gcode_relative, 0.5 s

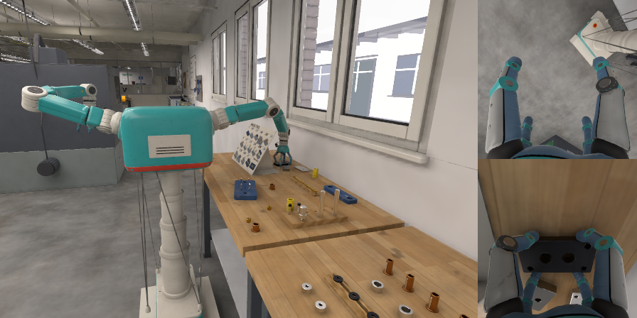R 247 -756 15, 0 0 -100, -61 -79 0, 77, tips 0 -45 123, 45 0 123, 0 46 123, -46 0 123. L 290 401 278, 0 0 -100, 0 -100 0, 126, tips 0 73 123, 73 0 123, 0 -73 123, -73 0 123. Base. Camera -1418 47 529, 93 -27 -26, -28 -96 1

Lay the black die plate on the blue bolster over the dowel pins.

T1 G91 G1 X0.2 Y0.6 Z28.2 A0.1 B0.2 C2.0 S62.0
T2 G91 G1 X0.3 Y0.0 Z-0.1
